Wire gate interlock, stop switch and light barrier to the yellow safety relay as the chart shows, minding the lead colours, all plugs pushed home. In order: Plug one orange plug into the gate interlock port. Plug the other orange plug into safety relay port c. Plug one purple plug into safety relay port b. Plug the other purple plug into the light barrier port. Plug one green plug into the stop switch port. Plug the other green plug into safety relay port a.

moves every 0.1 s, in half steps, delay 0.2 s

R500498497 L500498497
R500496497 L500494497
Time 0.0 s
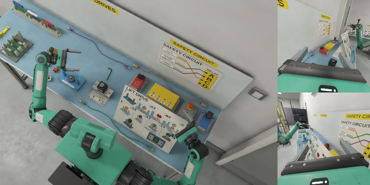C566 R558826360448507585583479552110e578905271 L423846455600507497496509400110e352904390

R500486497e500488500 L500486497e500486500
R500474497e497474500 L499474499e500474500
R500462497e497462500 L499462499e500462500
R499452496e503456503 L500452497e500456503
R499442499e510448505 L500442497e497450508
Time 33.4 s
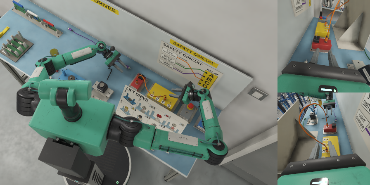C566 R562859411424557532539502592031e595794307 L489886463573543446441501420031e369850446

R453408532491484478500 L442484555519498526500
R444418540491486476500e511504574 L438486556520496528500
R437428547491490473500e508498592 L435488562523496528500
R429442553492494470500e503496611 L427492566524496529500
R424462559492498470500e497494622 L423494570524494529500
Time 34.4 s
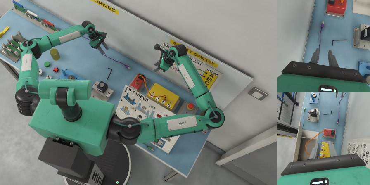C566 R533827436458590506526505597031e596793349 L455882497541589479446505416031e355822458

R431552560490512468500e442490626 L412504572521496527500
R436562558490512468500 L412504572521498527500
R444570554490512468500 L409504569521498527500
R449578551489512470500 L407502571520498525500e500478506
R454582550489512470500 L407504571520498525500e501480504
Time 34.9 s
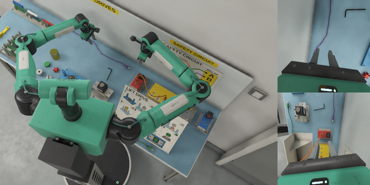C566 R514839453487599499536505593031e582791383 L432883517518598499448508415031e351814459

R459586548489512470500 L412504569520498525500e507486505
R462590545489514470500 L410506568520498525500e506490503
R467592541487514471500 L415506567522500524500
R470592538486514470500 L418508564522500524500
R474594534485512468500 L422512560523500525500
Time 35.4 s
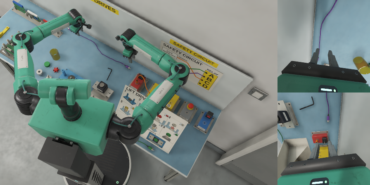C566 R502861467515598488548504588031e559796408 L407885537495599516447511416031e349809460

R479596530485512468500 L429518556524500527500
R485588525487510477500 L444522548523500525500
R491574517494506487500 L461524535522500524500
R497558508 L476522522519500518500
R501546501 L491522511514502512500
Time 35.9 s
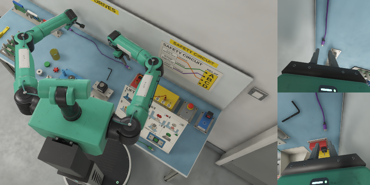C566 R495885477538588472559501581031e529808423 L387890553474590536444516419031e351810460

R501528499 L498516504508502509500
L500508500
R501502499500500500500
hold
hold
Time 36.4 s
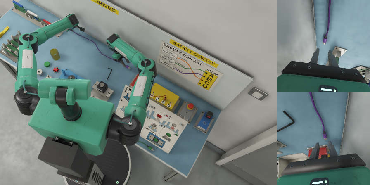C566 R494896479539587471559500580031e523815423 L384895557465582545441518421031e355813461

R502498496
hold
R506498495 L506496495
hold
hold
R502498496 L502496496
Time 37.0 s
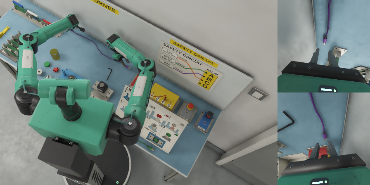C566 R495896479539587471559500580031e523815423 L384895557465582545441518421031e355813461

hold
hold
R503506497 L501506499500498500500
R506516500 L503520500
R506522503501498501500 L506532503500498500500
R507524505 L504534504500498500500
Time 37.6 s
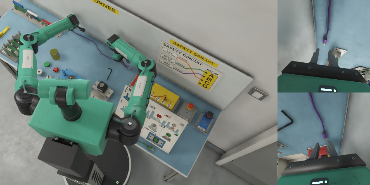C566 R495897479539587471559500580031e523815423 L384896557465582544442518421031e356813461

R506528500 L504534502500498500500
R503530497 L503530500
R500526497 L503524500
R500518497501500499492 L503516500500500500492
R502508496 L502506496499500501500
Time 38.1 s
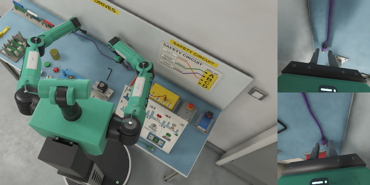C566 R496905480539587471559501581031e520819423 L385906559464583544443517420031e363819460

R503502497 L499502493494500505500
L496500490491500505500
L498500489490500507500
L496500490493500507500
L496500490494500505500
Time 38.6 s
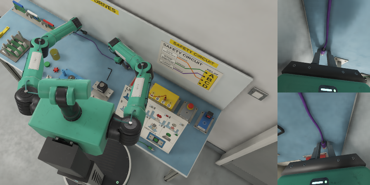C566 R496907480539587472559500581023e519821422 L385908559462584540442512419023e368822460

hold
hold
R500498497501500501477 L499498496500500500477
hold
hold
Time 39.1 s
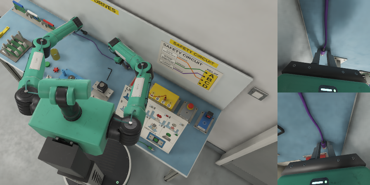C566 R496907480539587472559500581023e519821422 L384908558459584537442507419023e370822461

hold
hold
L500498494
hold
R502486496 L502488493
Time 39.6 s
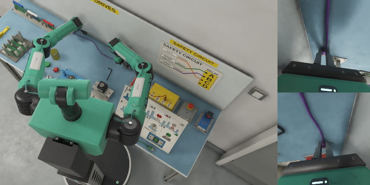C566 R496907480539588472559500581014e519821422 L384908558459584537442507419015e370822460

R500472494500498500500 L500472492
R499450493501498501500 L502452485
R499434487503498503500 L507440475
R498416480508498509500 L516432458493500493500
R496404471513498518500 L524428443487500482500
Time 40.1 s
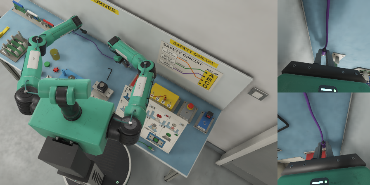C566 R496900480539588473558499582014e522818423 L384902556459584537442507419015e365819461

R497394467517500522500 L532428431484500474500
R499394466519500524500 L536434421482500471500
R503392473519504524500 L538438417479500471500
R507392480519512524500 L537442415479500471500
R513390491520518522500 L535442420480500472500
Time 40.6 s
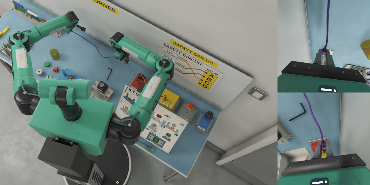C566 R495874472524596487557496582014e545803417 L392885540476594526443508418015e346808459

R520392498519522521500 L531442424480500472500
R525390504519524518500 L528442423480500475500
R524390505520522517500 L528446426483502478500
R521388502521518514500 L529448428483502481500
R519390497519512512500 L532450428483502481500
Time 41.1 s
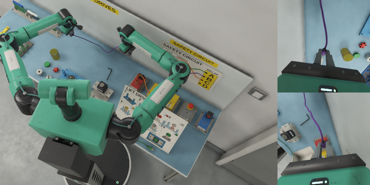C566 R499846472505600503571494570014e562791406 L400871519499600510445508417015e331803453

R515404492518506511500 L529458436484502485500
R510422491515502508500 L527468449486502488500
R509452492510500505500 L517478468490500492500
R504480496504500502500 L508490485
R501496499 L502498496499500499500
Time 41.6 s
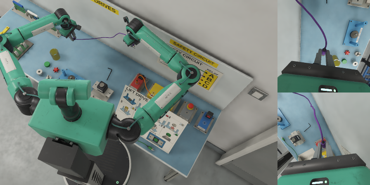C566 R503821471497598520577490563014e571782397 L406860504513599497444504417015e325801450

hold
L500498497
L502496496
hold
hold
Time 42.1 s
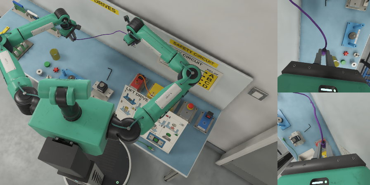C566 R503820471496598520577490563014e572781396 L407860503514599495444504417015e324801450

hold
hold
B498500493
B494499480
B489498464
B484497450
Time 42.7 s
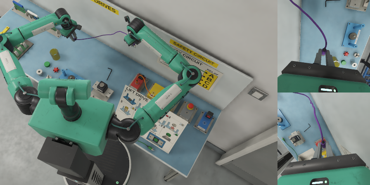C566 R505820470497598520578490562014e572781395 L409860503514599495443504418015e325801450

B481496439
B479496432
B478496428
B477496428
B479496433
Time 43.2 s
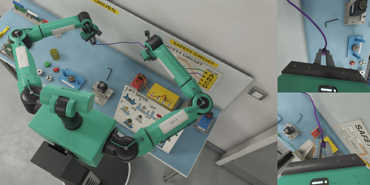C566 R531820442501598521589490544014e580781359 L444859495512599492427504431015e348801460

R497498497 B482496442
B486497454
B490498467
B495499483
hold
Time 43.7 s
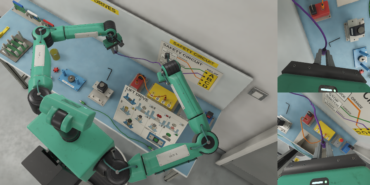C566 R550820409505598520596490524014e581781315 L477859479510599490415504448015e378801465

hold
hold
hold
hold
hold
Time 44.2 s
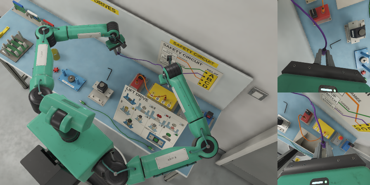C566 R551820407506598520597490523014e580781309 L479860478510599490414504450015e382801466

hold
hold
hold
hold
R510508493500498500500 L512498489
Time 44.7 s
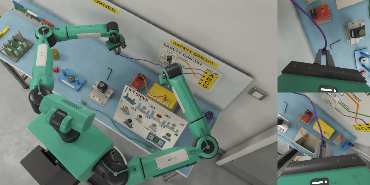C566 R552820406506598520597490523014e581781309 L479860478510599490414504450015e382801466

R523520490501496501500 L526500481497498497500
R539532486507494502500 L544500474495496491500
R550542484514494504500 L557502467491494484500
R562552479520492507500 L574502457487494480500
R571558477525492510500 L585504450485494478500
